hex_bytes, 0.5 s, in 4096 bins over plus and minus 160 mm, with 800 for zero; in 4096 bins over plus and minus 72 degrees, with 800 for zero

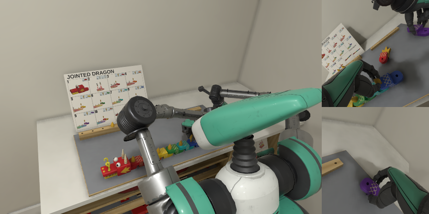R 363 686 1026, -2 100 0, 75 1 66, 33, tips 15 21 124, 24 70 125, 6 70 125, -10 40 60, -21 40 54. L 185 653 795, -1 100 4, 46 4 -89, 9, tips 15 -35 124, 24 -59 125, 7 -59 125, -10 -43 56, -22 -42 51. Base. Camera 726, 3 53 85, 100 -6 0

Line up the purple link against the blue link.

800800800800800800CE98008008008008008008008008008028117DF7F88087E67FF80F922800800800FFF800800800800800800800800800800800800800800800800800800
